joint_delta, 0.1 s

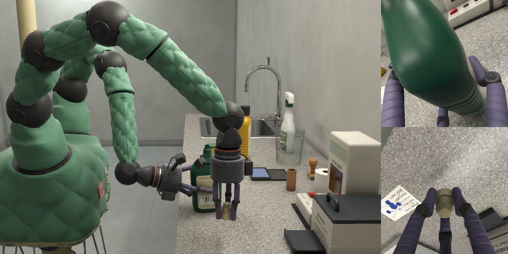R joints 13 27 27 79 150 -46 -159, 558 -311 80, 0 -2 -100, 23 97 -2, 28. L joints -43 33 86 52 59 -75 150, 518 -106 74, 96 16 -24, 17 -99 -2, 75. Torso joints 332. Camera 472 -1223 507, 0 98 -22, 100 0 -1

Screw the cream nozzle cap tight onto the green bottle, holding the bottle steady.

R450450481531522443488491 L500502499500501500496484
